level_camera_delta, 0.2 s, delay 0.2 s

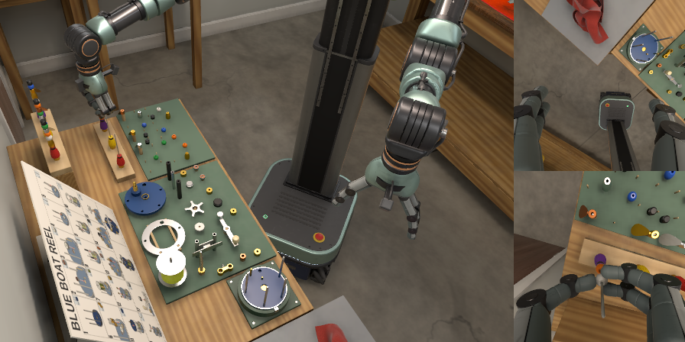R -387 922 1011, 0 100 0, 75 0 -66, 4, tips 0 -12 129, 12 10 130, -12 9 130. L 277 696 518, 0 100 0, -92 0 39, 126, tips 0 75 145, 12 -74 147, -12 -74 147. Base. Camera 1007, 6 75 66, 100 -7 0

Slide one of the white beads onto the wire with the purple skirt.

R500514501500500501498 L500500500500500500500
